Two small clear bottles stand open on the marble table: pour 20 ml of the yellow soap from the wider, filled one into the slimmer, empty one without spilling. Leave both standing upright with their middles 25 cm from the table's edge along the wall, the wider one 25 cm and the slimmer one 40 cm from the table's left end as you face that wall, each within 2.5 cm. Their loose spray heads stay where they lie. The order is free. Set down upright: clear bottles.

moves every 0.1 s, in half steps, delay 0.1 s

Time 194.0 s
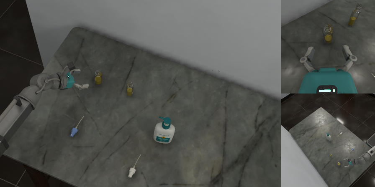C558 R461824466577546544550500413070e412802422

R500450500e500456500
R500448500e500456500
R500450500e500456500
R500450500e500456500
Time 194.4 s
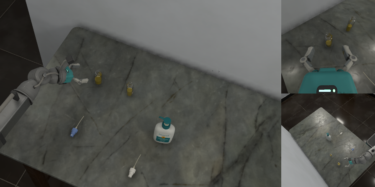C558 R461813466577545544550500413070e412792422

R500450500e500456500
R500448500498500504500e498456500
R500450500e500456500
R500452500e500456500
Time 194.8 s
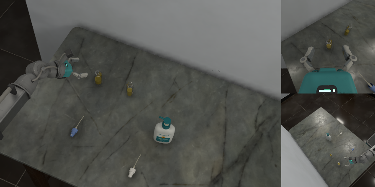C558 R461803466577545544550500413070e412782422

R500456500e500458500
R500466500e502462502
R500482500e502480500
hold
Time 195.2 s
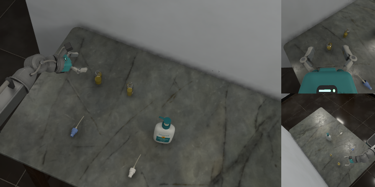C558 R461795466576547544550500413070e412773422

hold
hold
hold
hold
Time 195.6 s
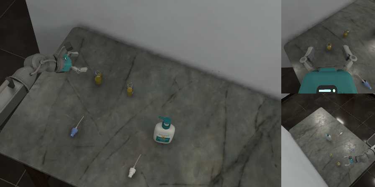C558 R461795466576547544550500413070e412772422

hold
hold
hold
hold
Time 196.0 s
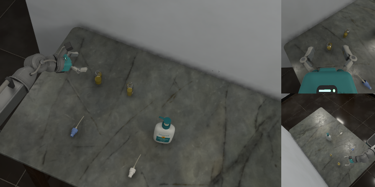C558 R461795466576547544550500413070e412772422

hold
hold
hold
hold
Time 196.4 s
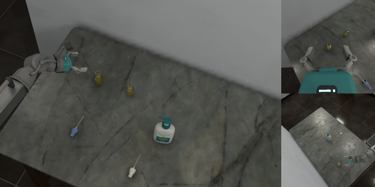C558 R461795466576547544550500413070e412772422

hold
hold
hold
hold
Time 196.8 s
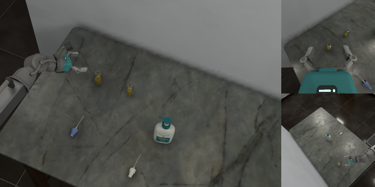C558 R461795466576547544550500413070e412772422

done
